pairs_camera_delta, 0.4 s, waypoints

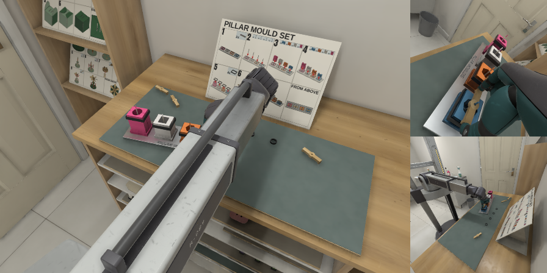R 36 -13 860, 1 67 74, -96 -20 20, 38, tips 15 5 122, 15 83 123, 7 33 70, -8 29 64, -17 31 56. Base. Camera 710, -3 -67 -74

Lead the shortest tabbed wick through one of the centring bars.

position x=+1 y=+4 z=+5 rotation rx=+0.1 ry=+0.0 rz=+0.0 grip=+1 thumb thumb_x=+0 thumb_y=-1 thumb_z=+0 index index_x=+0 index_y=+1 index_z=+0 middle middle_x=+0 middle_y=+0 middle_z=+0 ring ring_x=+0 ring_y=+0 ring_z=-1 little little_x=+1 little_y=+0 little_z=+1 | base forward=+0 left=+0 turn_left=+0.0
